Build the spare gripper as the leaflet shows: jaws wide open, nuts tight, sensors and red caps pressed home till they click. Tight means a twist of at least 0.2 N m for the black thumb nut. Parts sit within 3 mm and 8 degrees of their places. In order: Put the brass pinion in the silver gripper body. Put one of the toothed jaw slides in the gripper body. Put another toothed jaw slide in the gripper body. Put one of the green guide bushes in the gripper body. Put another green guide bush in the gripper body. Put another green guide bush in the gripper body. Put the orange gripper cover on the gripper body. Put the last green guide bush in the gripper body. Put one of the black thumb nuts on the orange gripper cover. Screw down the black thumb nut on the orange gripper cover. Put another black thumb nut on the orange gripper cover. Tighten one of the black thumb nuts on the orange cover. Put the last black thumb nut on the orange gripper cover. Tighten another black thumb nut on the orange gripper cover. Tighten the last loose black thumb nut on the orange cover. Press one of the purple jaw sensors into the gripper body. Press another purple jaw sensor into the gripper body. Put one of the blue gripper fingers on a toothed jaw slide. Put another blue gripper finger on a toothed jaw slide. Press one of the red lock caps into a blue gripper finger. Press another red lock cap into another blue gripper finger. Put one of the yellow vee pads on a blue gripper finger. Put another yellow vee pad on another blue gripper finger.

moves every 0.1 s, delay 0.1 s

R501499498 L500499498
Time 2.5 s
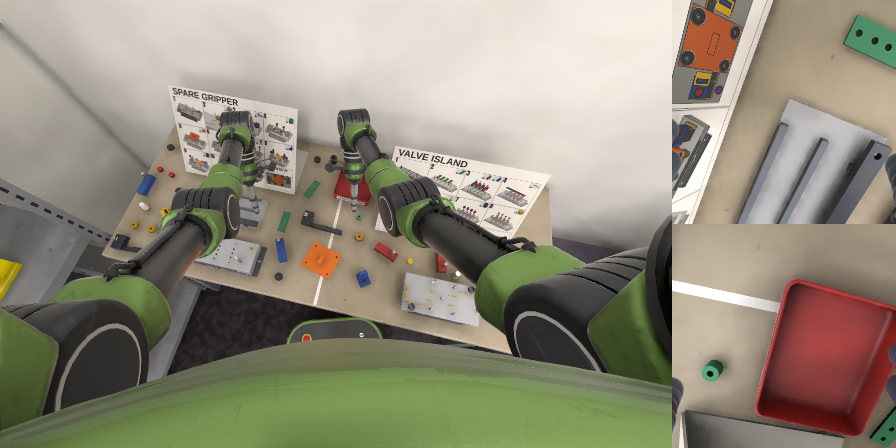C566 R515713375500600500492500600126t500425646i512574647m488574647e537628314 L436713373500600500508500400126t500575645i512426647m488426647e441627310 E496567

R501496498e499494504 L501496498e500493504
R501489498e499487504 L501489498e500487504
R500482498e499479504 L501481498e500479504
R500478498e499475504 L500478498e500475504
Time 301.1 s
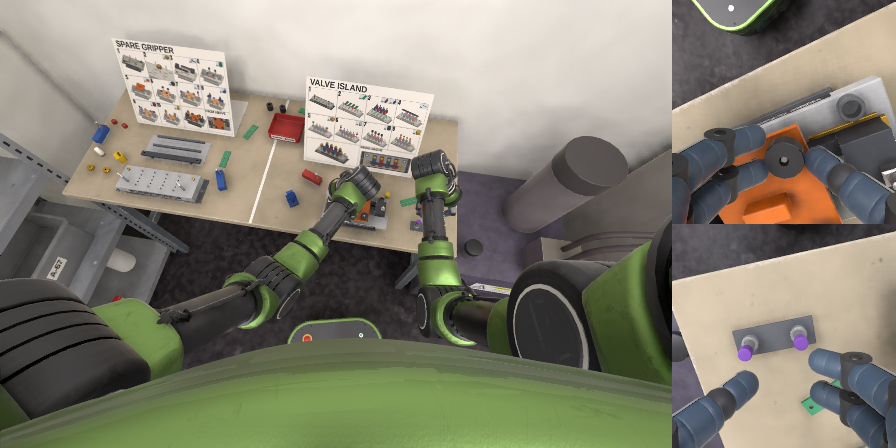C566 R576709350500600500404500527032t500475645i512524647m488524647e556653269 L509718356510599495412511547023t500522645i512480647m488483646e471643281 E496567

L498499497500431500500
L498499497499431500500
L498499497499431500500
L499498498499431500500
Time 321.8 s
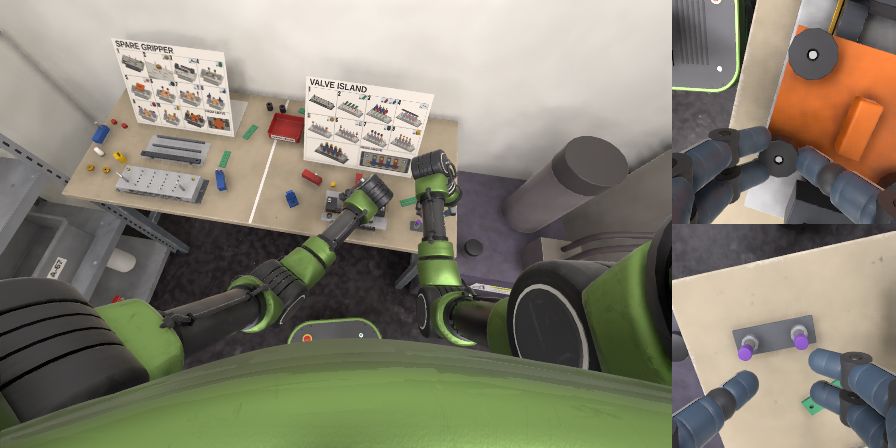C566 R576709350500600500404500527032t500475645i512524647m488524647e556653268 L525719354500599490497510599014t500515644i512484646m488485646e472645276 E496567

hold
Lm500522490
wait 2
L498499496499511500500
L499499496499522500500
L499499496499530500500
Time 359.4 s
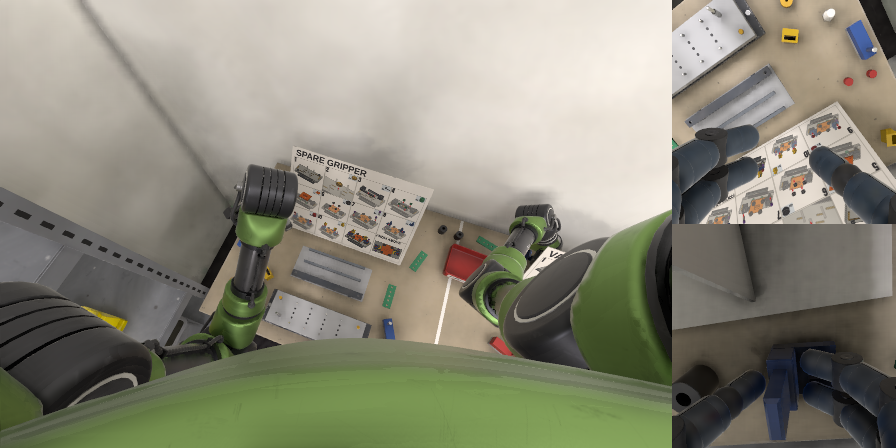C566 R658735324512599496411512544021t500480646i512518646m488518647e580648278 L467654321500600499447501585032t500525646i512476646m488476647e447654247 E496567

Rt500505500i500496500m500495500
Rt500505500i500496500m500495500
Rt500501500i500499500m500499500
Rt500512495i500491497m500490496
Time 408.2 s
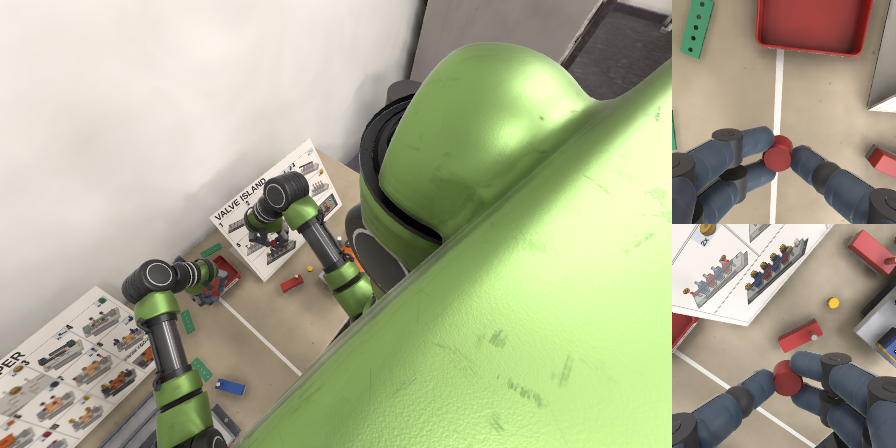C559 R458681344500600500599500512008t500487645i512513646m488511646e526656283 L419699315500600499565500576008t500512645i512485646m488488646e446650224 E445559

B471476439
B474478445
B478481453
B482485461
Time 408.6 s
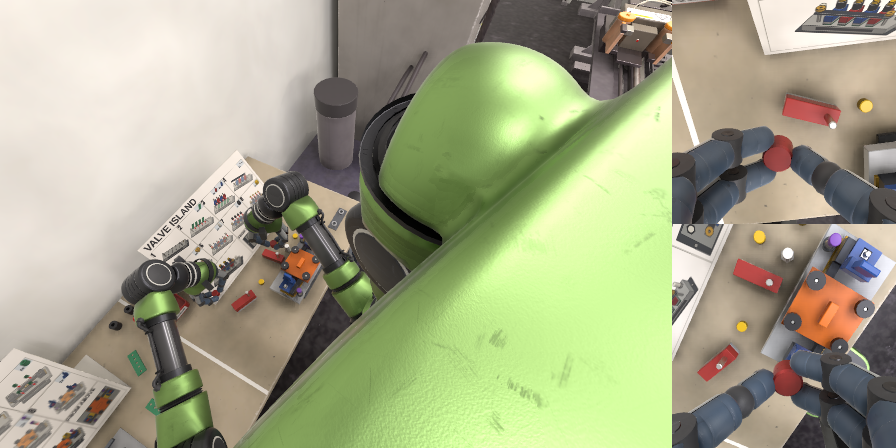C559 R457681345500600500599501512008t500487645i512513646m488511646e525656284 L419699315500600500565500576008t500512645i512485646m488488646e445650225 E445559

B486488470
B491491480
B496495490
Li500511496m500509497
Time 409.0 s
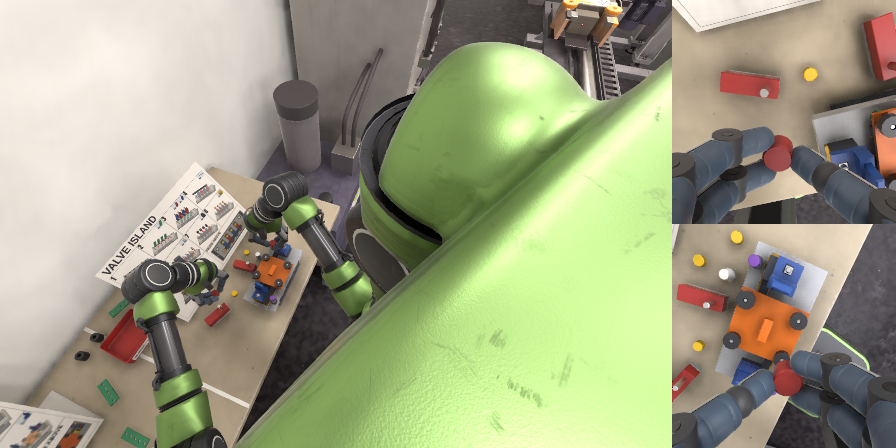C559 R457681345499600500599501512008t500487645i512513646m488511646e525656284 L418699316500600500565500576008t500512645i512485646m488488646e445650225 E445559

hold
hold
hold
Rt500511496i500488495
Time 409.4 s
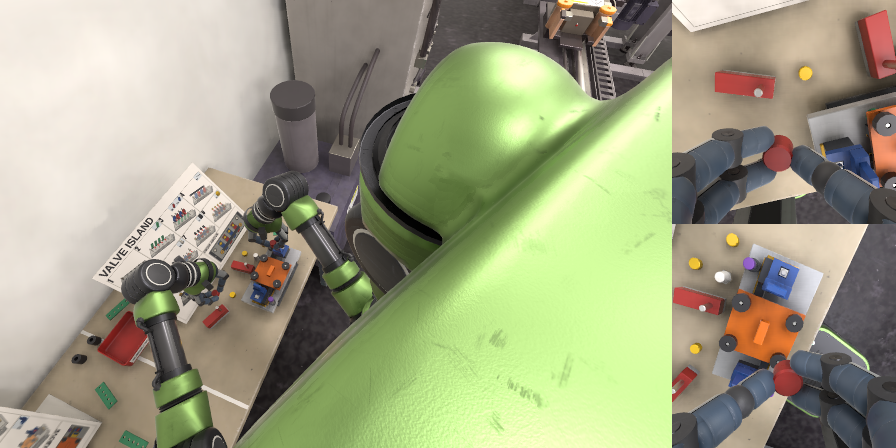C559 R458681345500600500599500512008t500487645i512513646m488511646e526656284 L419699316500600500565500576008t500512645i512485646m488488646e447650225 E445559

hold
hold
hold
hold
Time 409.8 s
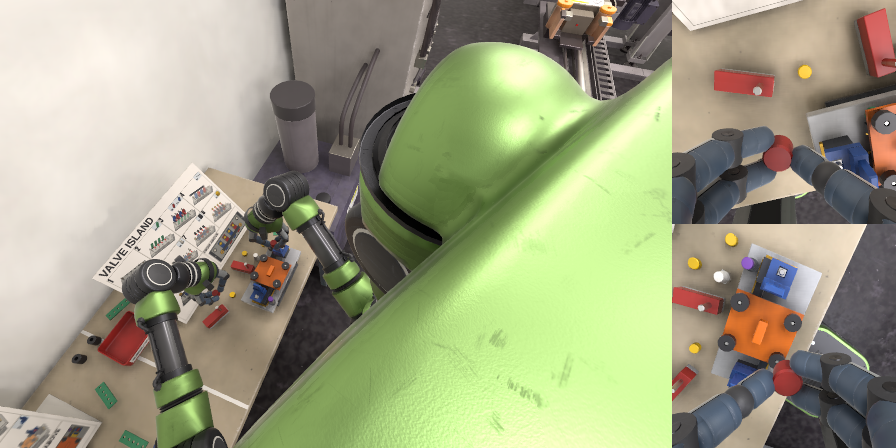C559 R458681345500600500599500512008t500486645i512512646m488511646e526656284 L419699316500600500565500576008t500512645i512485646m488488646e446650225 E445559

E502500
E515500
E541500
E574500
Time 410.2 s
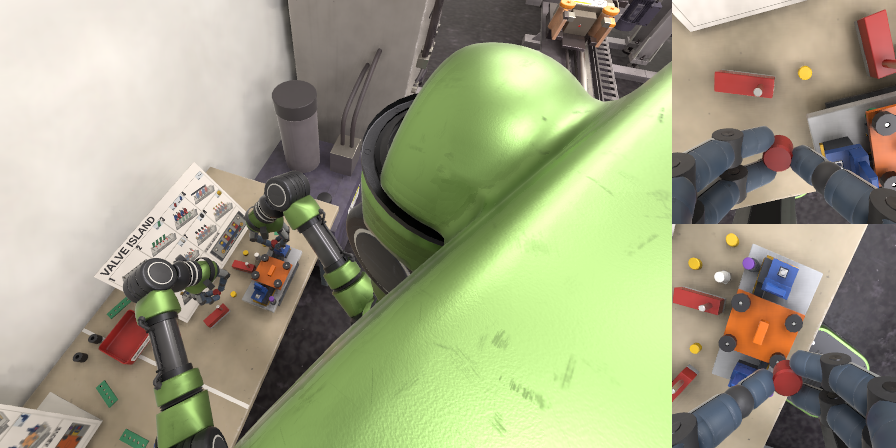C559 R462681346500600500600500509008t500486645i512512646m488511646e528656283 L422699318500600500567500574008t500512645i512485646m488488646e446650227 E447559

E606500
E630500
E645500
E649500
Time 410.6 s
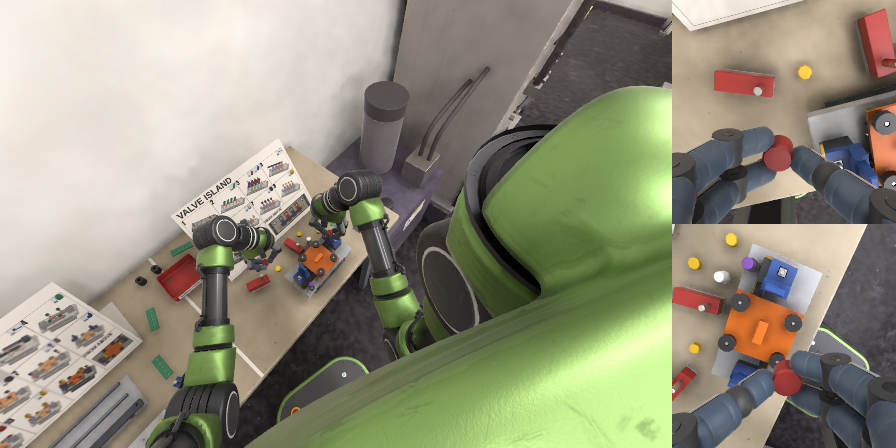C559 R506681353500600500596500472008t500486645i512512646m488511646e544656270 L459699342500600500590500544008t500512645i512485646m488488646e447650248 E469559

E641500
E622500
E593500
E558500
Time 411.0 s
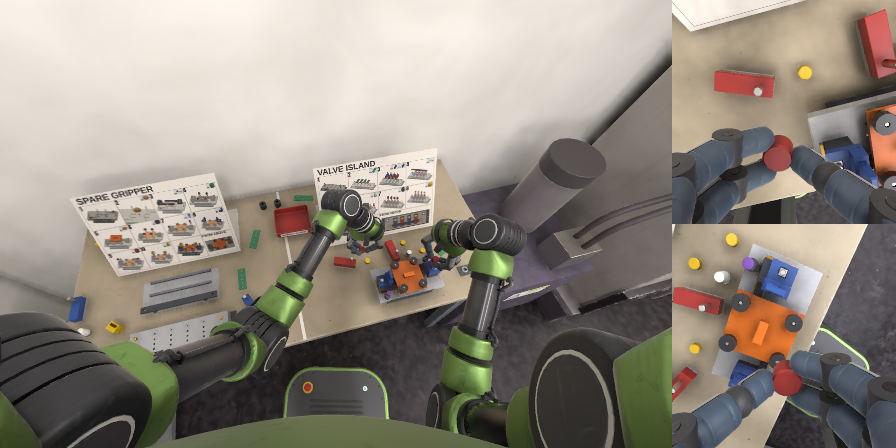C559 R574681329500600500561500421008t500486645i512512646m488511646e557656239 L529699347500600500599500483008t500512645i512485646m488488646e465650278 E505559

hold
hold
hold
hold
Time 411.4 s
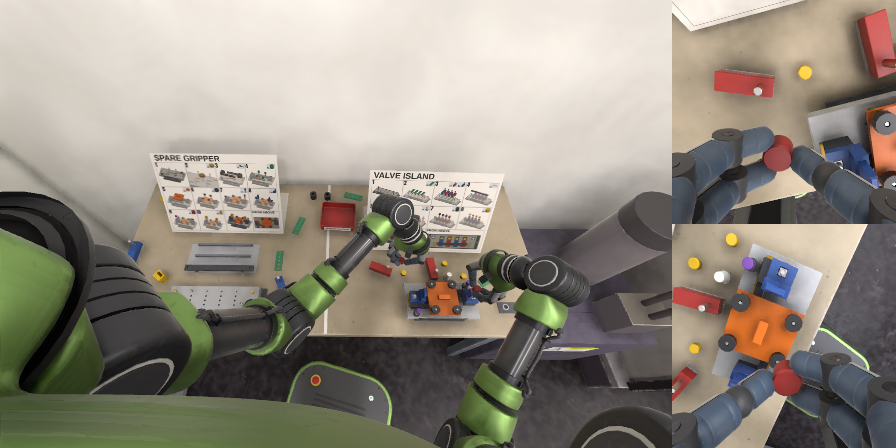C559 R592681313500600500544500410008t500486645i512512646m488511646e557656228 L551699340500600500593500464008t500512645i512485646m488488646e475650284 E516559

hold
hold
R510518505500503499500
R520537510499506499500
R529552515499508498500
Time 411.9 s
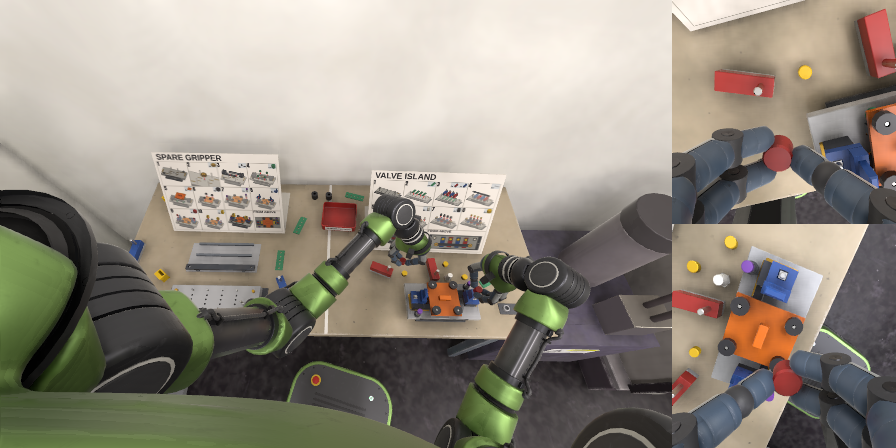C559 R595687315500600500542500409008t500486645i512512646m488511646e557656229 L552699340500600500593500464008t500512645i512485646m488488646e475650285 E516559

R531557516499509498500
R526555514499507498500
R519549509499505499500
R510532504t500512495m500492497
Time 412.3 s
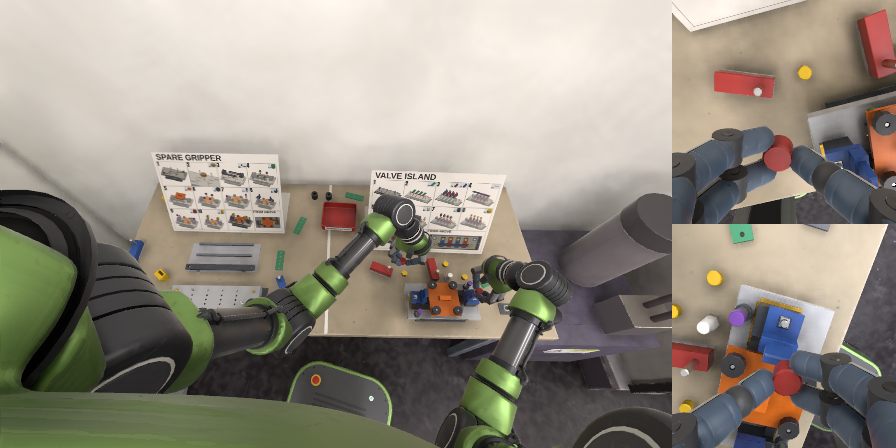C559 R603704319501600497534497406008t500486645i512512646m488511646e559656232 L551699340500600500593500464008t500512645i512485646m488488646e475650284 E516559

R504516501501501499500 Lt500491497i500512495
hold
hold
hold
